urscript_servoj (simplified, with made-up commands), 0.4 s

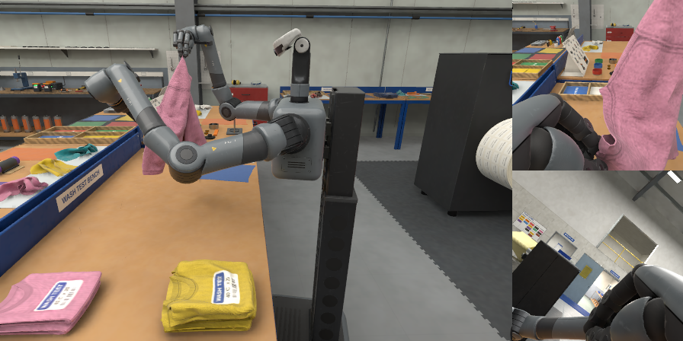R joints 75 32 10 89 114 -96 -14, 485 -70 603, -10 66 -74, -11 73 67, 0, tips 19 48 121, 24 55 125, 6 50 121, -14 43 56. L joints 63 47 -18 86 114 -95 6, 559 103 380, -49 -36 -79, -52 85 -7, 0, tips 16 -46 121, 24 -57 125, 6 -51 123, -13 -49 121. Torso joints 650. Base. Camera 29 1125 606, 14 -93 -35, -99 -15 1
right: servoj([1.3040, 0.5583, 0.1802, 1.5564, 1.9934, -1.6757, -0.2458])
right: rq_move(255)
right: set_thumb([0.019, 0.048, 0.121])
right: set_index([0.024, 0.055, 0.125])
right: set_middle([0.006, 0.050, 0.121])
right: set_ring([-0.014, 0.043, 0.056])
left: servoj([1.0980, 0.8276, -0.3087, 1.4950, 1.9850, -1.6541, 0.1115])
left: rq_move(255)
left: set_thumb([0.016, -0.046, 0.121])
left: set_index([0.024, -0.057, 0.125])
left: set_middle([0.006, -0.051, 0.123])
left: set_ring([-0.013, -0.049, 0.121])
set_torso([0.650])
set_base([0.000, 0.000, 0.0000])

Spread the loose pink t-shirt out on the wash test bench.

right: servoj([1.1985, 0.6046, 0.1874, 1.7034, 1.9215, -1.6142, -0.1855])
right: set_thumb([0.021, 0.070, 0.109])
right: set_index([0.023, 0.037, 0.117])
right: set_middle([0.006, 0.041, 0.116])
right: set_ring([-0.013, 0.043, 0.056])
left: servoj([1.1127, 0.9067, -0.2730, 1.5505, 1.9178, -1.6096, 0.1502])
left: set_thumb([0.021, -0.069, 0.108])
left: set_index([0.022, -0.036, 0.116])
left: set_middle([0.006, -0.045, 0.120])
